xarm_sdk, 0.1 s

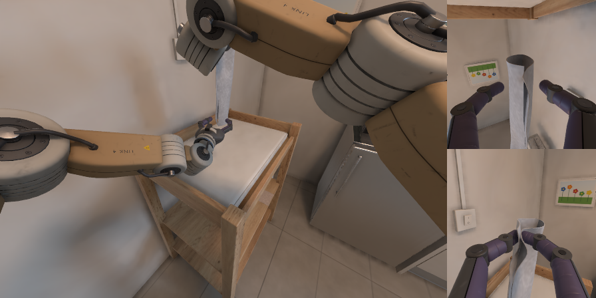R 652 -104 1342, 94 -30 14, -30 -95 0, 0, tips 0 -8 145, 0 4 144. L 646 -90 1085, 92 -39 5, 39 92 1, 49, tips 0 33 146, 0 -33 147. Head -10 33. Camera 119 -16 1306, 82 -15 -55, -17 -98 0
right.set_servo_cartesian([652.4, -104.1, 1342.2, -0.6, -82.1, 162.9])
right.set_gripper_position(0)
right.move_thumb(0.0, -7.9, 144.7)
right.move_index(0.0, 4.3, 143.7)
left.set_servo_cartesian([645.8, -89.8, 1085.0, 10.0, 87.2, -12.8])
left.set_gripper_position(334)
left.move_thumb(0.0, 33.5, 146.3)
left.move_index(0.0, -32.6, 146.6)
head.move(-10.1, 33.1)

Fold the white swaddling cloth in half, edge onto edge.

right.set_servo_cartesian([652.4, -104.3, 1342.2, -0.2, -82.1, 162.6])
right.move_thumb(0.0, 5.2, 137.7)
right.move_index(0.0, -11.9, 135.2)
left.set_servo_cartesian([647.4, -91.0, 1085.2, 10.0, 87.2, -11.8])
left.set_gripper_position(328)
left.move_thumb(0.0, 32.6, 146.3)
left.move_index(0.0, -32.5, 146.9)
